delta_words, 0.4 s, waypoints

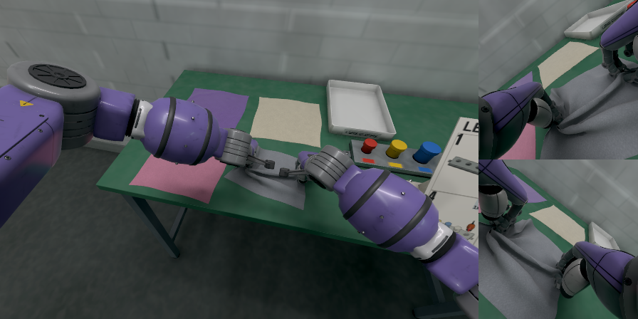R 178 528 365, 0 100 1, 18 -1 98, 0, tips 18 48 116, 22 59 122, 5 58 120, -10 40 62. L 28 526 411, 1 100 1, -24 1 -97, 0, tips 8 -63 115, 20 -37 120, 5 -72 124, -13 -56 122. Base. Head 12 50. Camera 540, 0 77 64, 100 0 0

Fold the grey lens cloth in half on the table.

R right 1 tipaway 0t499502502i500491500m500494501r500500496 L left 1 down 1 away 1 tipaway 0t512481486i499511491m500509498r500500500 B501500500
